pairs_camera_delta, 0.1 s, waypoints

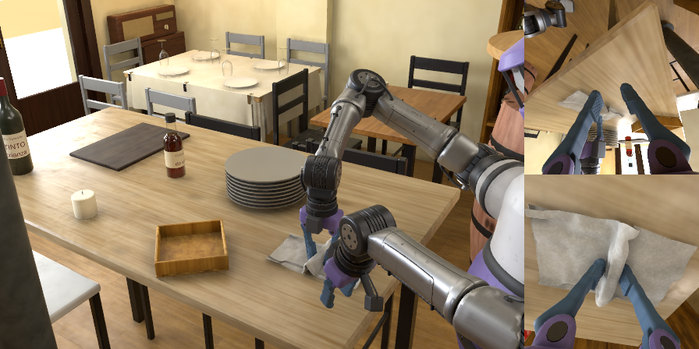R 131 184 1196, 2 90 44, 85 21 -48, 21. L 140 222 997, -12 64 76, -82 37 -45, 30. Camera 711, -3 -90 -44

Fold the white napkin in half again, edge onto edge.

R: position x=+1 y=+2 z=+2 rotation rx=+0.3 ry=+0.1 rz=-0.5 grip=-12 | L: position x=+0 y=+0 z=+0
